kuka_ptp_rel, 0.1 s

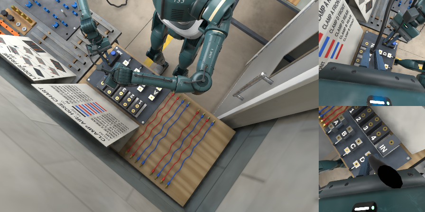R joints 72 59 -87 114 85 -48 -13, 457 -143 145, 25 53 -81, 90 -43 0, 14. L joints 88 24 -82 83 103 -62 -25, 528 -37 270, 8 -60 -79, -99 -14 1, 14. Torso joints 484. Base. Camera 640 366 1208, -15 -12 -98, -62 79 0

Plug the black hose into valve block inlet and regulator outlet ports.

R: PTP_REL {A1 0.31, A2 1.21, A3 -1.78, A4 0.67, A5 -0.93, A6 1.68, A7 0.69}
R: GRIP(0.0)
L: PTP_REL {A1 -1.46, A2 -1.42, A3 -1.27, A4 -1.56, A5 -0.72, A6 1.92, A7 -0.83}
L: GRIP(0.0)
SET_torso({t1 4.8})
